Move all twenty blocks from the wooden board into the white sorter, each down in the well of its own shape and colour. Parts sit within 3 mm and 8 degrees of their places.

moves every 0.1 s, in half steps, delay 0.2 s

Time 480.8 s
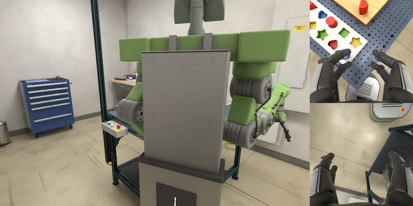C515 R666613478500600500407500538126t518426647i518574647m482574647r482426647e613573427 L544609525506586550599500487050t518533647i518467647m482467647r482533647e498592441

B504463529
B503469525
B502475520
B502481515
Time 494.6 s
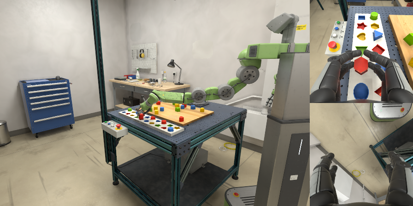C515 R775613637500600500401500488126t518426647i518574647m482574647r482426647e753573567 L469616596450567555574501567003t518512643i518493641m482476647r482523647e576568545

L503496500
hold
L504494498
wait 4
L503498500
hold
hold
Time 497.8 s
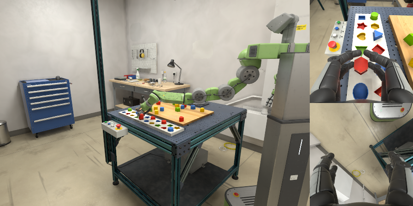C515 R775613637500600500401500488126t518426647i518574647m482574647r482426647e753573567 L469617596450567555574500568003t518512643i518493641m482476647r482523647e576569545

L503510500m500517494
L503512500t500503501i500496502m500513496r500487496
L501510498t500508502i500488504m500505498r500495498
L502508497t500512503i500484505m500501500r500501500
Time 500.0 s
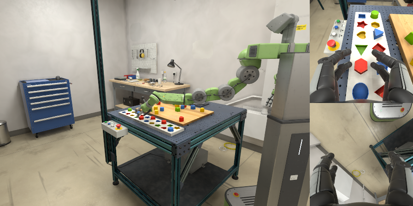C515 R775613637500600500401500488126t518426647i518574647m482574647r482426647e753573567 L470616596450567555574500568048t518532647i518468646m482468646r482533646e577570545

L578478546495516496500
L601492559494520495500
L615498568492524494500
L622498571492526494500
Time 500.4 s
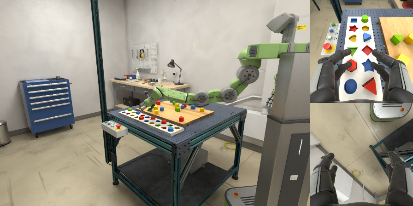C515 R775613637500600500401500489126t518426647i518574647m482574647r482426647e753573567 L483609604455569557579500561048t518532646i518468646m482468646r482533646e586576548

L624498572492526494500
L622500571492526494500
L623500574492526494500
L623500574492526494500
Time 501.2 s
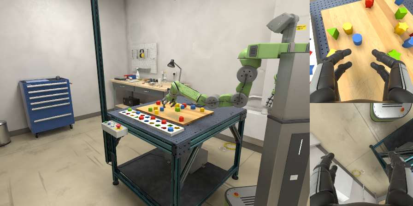C515 R775613637500600500401500488126t518426647i518574647m482574647r482426647e753573567 L534609635480578560595501530048t518532646i518468646m482468646r482533646e609583556

L623498574491526495500e535498530
L623500574491524498500e531494535
L624500572491524498500e531494538
L624500569491526498500
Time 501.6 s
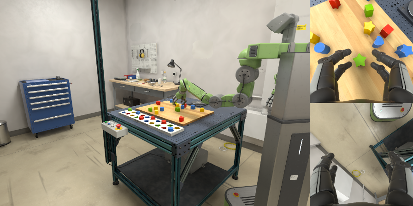C515 R775613637500600500401500488126t518426647i518574647m482574647r482426647e753573567 L560610650492582556599501513048t518532647i518468646m482468646r482533646e617583563

L608500563493522499500
L592500552494518498500
L566504536497514498500
L539506521498508499500
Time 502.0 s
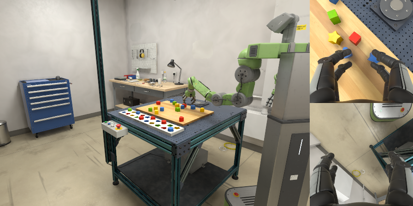C515 R775613638500600500401500488126t518426647i518574647m482574647r482426647e753573567 L585610664501586552600501497048t518532646i518468646m482468646r482533646e623581570

L518504506498504499500
L504498501500502500500
hold
hold
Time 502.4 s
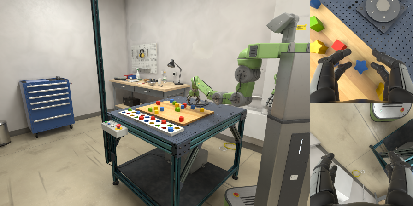C515 R775613638500600500401500488126t518426647i518574647m482574647r482426647e753573567 L593611669504587550600500491048t518532646i518468646m482468646r482533646e624580572

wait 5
L500500497
hold
L500500497
hold
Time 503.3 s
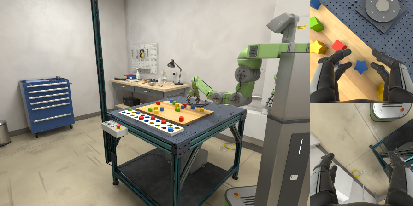C515 R775613637500600500401500488126t518426647i518574647m482574647r482426647e753573567 L592611669504587550600500491048t518532646i518468646m482468646r482533646e624580572

hold
L501510496
L499522494
L499526494
L501524496
L502520497
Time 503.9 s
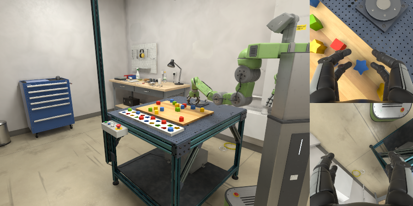C515 R775613637500600500401500488126t518426647i518574647m482574647r482426647e753573567 L592615668504587550600501491048t518532647i518468646m482468646r482533646e624582571

L501514498t500497500i500503500m500502500r500498500
L500506500t500492500i500508500m500508500r500492500
Lt500488500i500512500m500512500r500489500
Lt500488500i500512500m500512500r500489500
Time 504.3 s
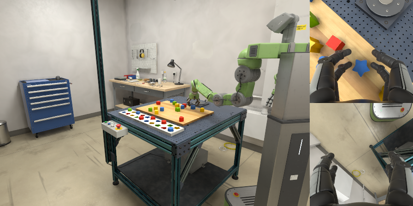C515 R775613637500600500401500488126t518426647i518574647m482574647r482426647e753573567 L592619668504587550600500491045t518531647i518469646m482469646r482532646e625583571

Lt500488500i500512500m500512500r500489500
Lt500495500i500505500m500507500
Lt500495500i500505500m500499500r500501500
Lt500499499i500502499m500505498r500495498
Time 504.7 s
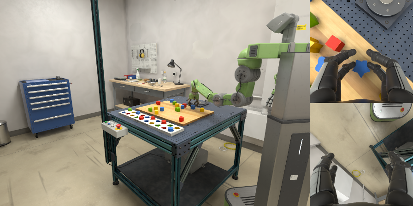C515 R775613637500600500401500488126t518426647i518574647m482574647r482426647e753573567 L592619668504587550600500491016t518515647i518483647m482479647r482522647e625583571

Lt500495498i500508497m500511496r500489496
L500500497t500492497i500512495m500518494r500483495
Lt500491496i500513494m500520493r500481493
Li500509496
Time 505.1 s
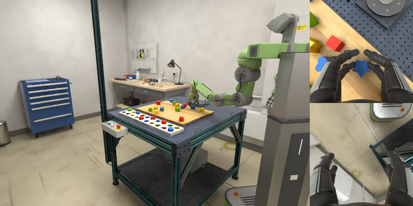C515 R775613638500600500401500488126t518426647i518574647m482574647r482426647e753573567 L592619668504587550600500491002t518509645i518491644m482480647r482521647e625584571

hold
L501498498i500505498
L501490498
L501480498
L491464493500496500500
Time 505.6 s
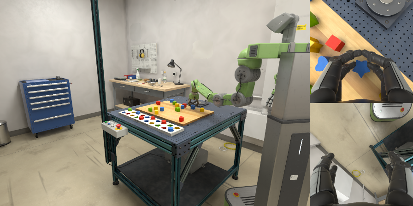C515 R775613637500600500401500488126t518426647i518574647m482574647r482426647e753573567 L592618668504587550600500491000t518507643i518495642m482480647r482521647e625583571

L477452487500492500500
L454456474500484497500
L431466461500474497500
L406480448500464500500
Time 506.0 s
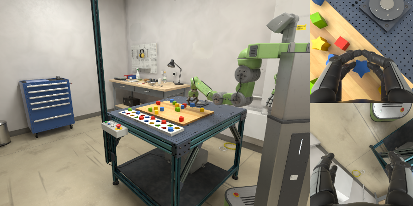C515 R775613637500600500401500488126t518426647i518574647m482574647r482426647e753573567 L589611666502586550600500495000t518507643i518495642m482480647r482521647e624581571

L389490440499458502500
L383498435500456500500e471502482
L383500435500456500500e470502484
L383498435499456502500e467498487
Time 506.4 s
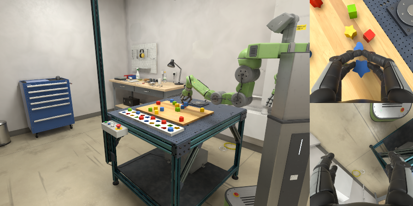C515 R775613637500600500401500488126t518426647i518574647m482574647r482426647e753573567 L564608654488587548597499526000t518507643i518495642m482480647r482521647e617579566

L381496434499456502500e465492490
L382498433499454502500e459490493
L384498434500454503500e459486493
L384498434500456503500e454484497
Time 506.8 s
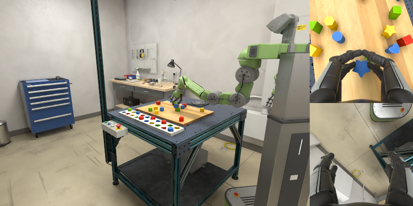C515 R775613637500600500401500488126t518426647i518574647m482574647r482426647e753573567 L538608640473587541583499556000t518507643i518495642m482480647r482521647e609578564

L384498434500456503500
L384498434499454502500
L384496434502454501500
L386498435500456503500
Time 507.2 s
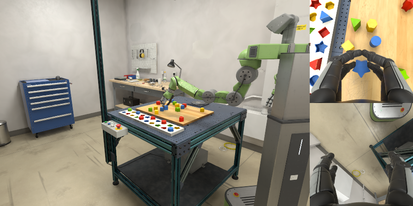C515 R775613637500600500401500489126t518426647i518574647m482574647r482426647e753574567 L516608628462587532564499577000t518507643i518495642m482480647r482521647e601575563

L386502435500456503500
L396510441500460503500
L411520448500464503500
L436524462500474503500
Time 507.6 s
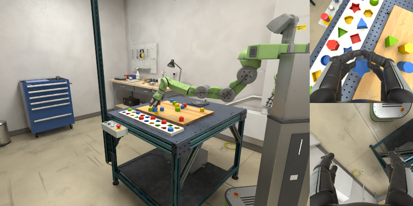C515 R775613637500600500401500488126t518426647i518574647m482574647r482426647e753573567 L488610612454587517533499594000t518507643i518495642m482480647r482521647e584563564

L460524476500484503500
L483520489
L497514498499498502500
L503508500
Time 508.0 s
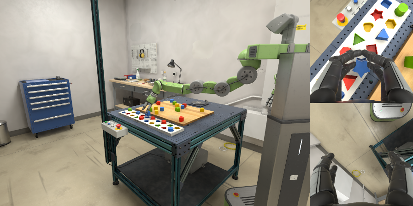C515 R775613637500600500401500488126t518426647i518574647m482574647r482426647e753573568 L478615606452587511520499598000t518507643i518495642m482480647r482521647e578557564

hold
hold
L503496500502500501500
hold
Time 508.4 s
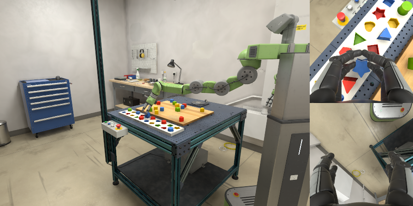C515 R775613637500600500401500488126t518426647i518574647m482574647r482426647e753573568 L478617606452587510520500598000t518507643i518495642m482480647r482521647e577557565

hold
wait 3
L504496498
L506496499
hold
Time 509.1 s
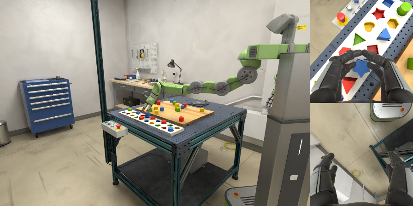C515 R775613637500600500401500488126t518426647i518574647m482574647r482426647e753573568 L478616606451587510520499598000t518507643i518495642m482480647r482521647e577557565

hold
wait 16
L504500498
L503504500499500502500
L501508498
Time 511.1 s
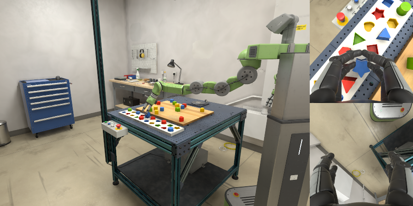C515 R775613637500600500401500488126t518426647i518574647m482574647r482426647e753573568 L478616606451587510520499598000t518507643i518495642m482480647r482521647e577557565

L501508498
L502508497
L504508498t500497499r500482494
L504510498t500501500i500501500m500514495r500486496
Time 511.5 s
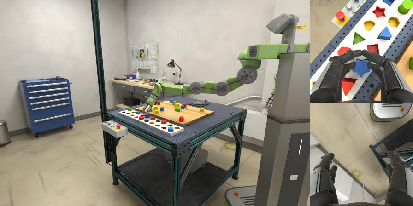C515 R775613637500600500401500488126t518426647i518574647m482574647r482426647e753573568 L478619606451586510520500598000t518507643i518495642m482480647r482521647e577558565

L504512498t500508502i500492502m500506498r500493498
L501508498t500512503i500486504m500500499r500498500
L501506498i500487504m500500499r500499500
Lt500506501
